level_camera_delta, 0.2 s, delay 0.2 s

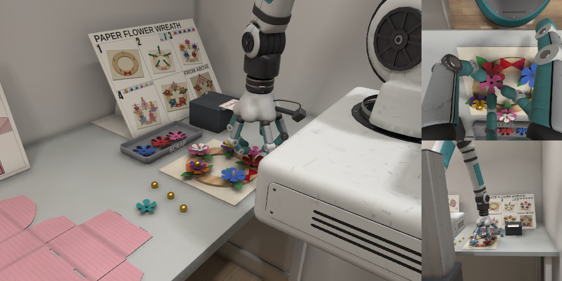R 110 391 734, 0 100 1, -100 0 3, 32, tips 0 -26 133, 97 -32 141, 13 19 132, -14 19 132, -97 -31 140. Base. Camera 442, 1 45 89, 100 -3 0

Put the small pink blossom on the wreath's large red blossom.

R502503501500500500485t500502499i500500500m499498498r501498499l500500500 B500500500
